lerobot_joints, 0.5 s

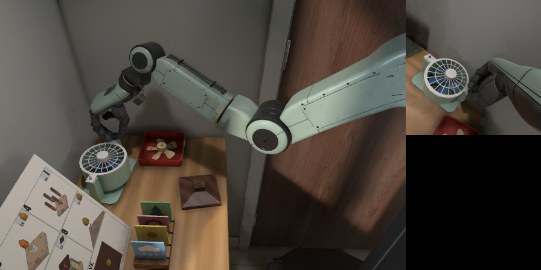R joints 26 38 75 16 -79 -24, 751 -240 863, 0 1 -100, 100 1 0, 15, tips 19 40 148, 31 73 150, 8 74 150, -13 49 73. Torso joints 581. Base. Camera 468 411 1426, 3 -76 -65, -100 -4 0
{"j1.pos": 25.5, "j2.pos": 37.6, "j3.pos": 75.0, "j4.pos": 16.0, "j5.pos": -79.2, "j6.pos": -24.5, "grip.pos": 13, "thumb_x.pos": 19.4, "thumb_y.pos": 39.6, "thumb_z.pos": 148.5, "index_x.pos": 30.5, "index_y.pos": 73.1, "index_z.pos": 149.6, "middle_x.pos": 8.2, "middle_y.pos": 73.7, "middle_z.pos": 150.3, "ring_x.pos": -13.1, "ring_y.pos": 49.4, "ring_z.pos": 73.2, "t1.pos": 580.7, "forward.pos": 0.0, "left.pos": 0.0, "turn_left.pos": 0.0}

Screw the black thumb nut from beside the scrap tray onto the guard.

{"j1.pos": 20.3, "j2.pos": 34.5, "j3.pos": 80.5, "j4.pos": -3.2, "j5.pos": -78.1, "j6.pos": 5.2, "grip.pos": 0, "thumb_x.pos": 20.2, "thumb_y.pos": 43.1, "thumb_z.pos": 147.6, "index_x.pos": 30.0, "index_y.pos": 71.1, "index_z.pos": 148.9, "middle_x.pos": 8.2, "middle_y.pos": 69.7, "middle_z.pos": 149.3, "ring_x.pos": -13.1, "ring_y.pos": 50.2, "ring_z.pos": 71.6, "t1.pos": 580.7, "forward.pos": 0.0, "left.pos": 0.0, "turn_left.pos": 0.0}
